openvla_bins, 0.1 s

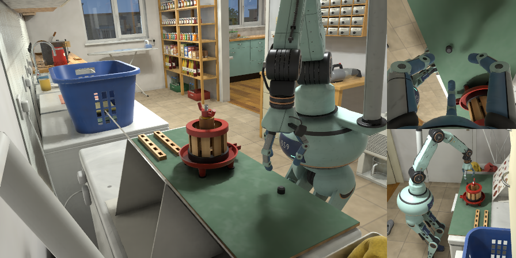R 228 82 797, 5 93 36, -96 -5 27, 74, tips 0 -45 146, 39 22 146, -39 23 146. Base. Camera 473, -6 -94 -34

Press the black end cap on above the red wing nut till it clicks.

130 139 131 128 128 128 134 128 128 128 128 128 128 128 128 128 128 128 128
